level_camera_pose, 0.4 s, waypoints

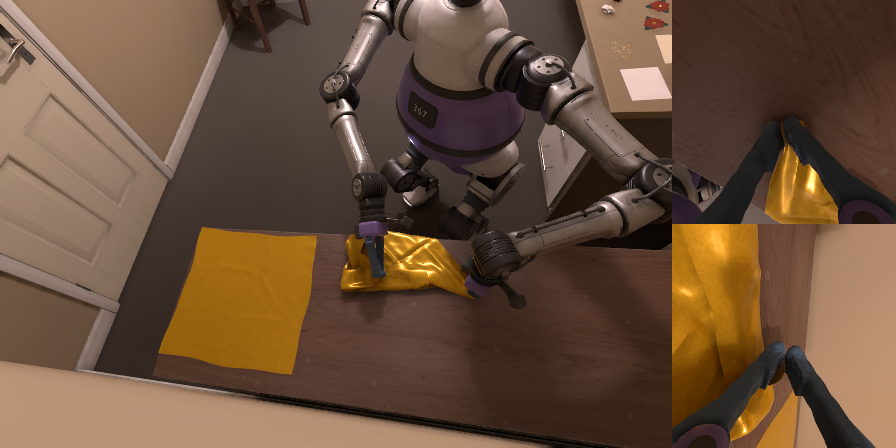R -37 834 315, 3 42 -91, -27 -87 -41, 1. L 189 866 272, 0 100 0, -62 0 -78, 1. Camera 1688, -15 87 48, 99 17 0
R491709329503542409473413459001 L547716318500600500438500422001

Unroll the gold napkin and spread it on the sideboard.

R491709329503542409473413458000 L547717318500600500438500422000
